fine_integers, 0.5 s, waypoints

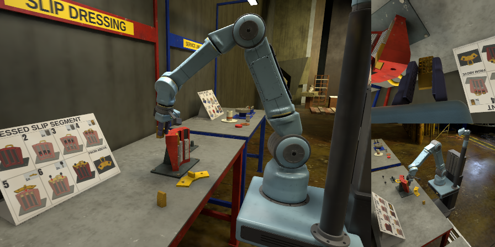R 526 69 210, 23 -5 -97, 24 97 1, 25. Base. Camera 66 818 440, 41 -88 -22, -91 -42 0
52619,6914,21040,3535,28814,-351,2507,0,0,0

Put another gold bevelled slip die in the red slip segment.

50525,-6337,24676,233,28983,-52,18,1,9,0
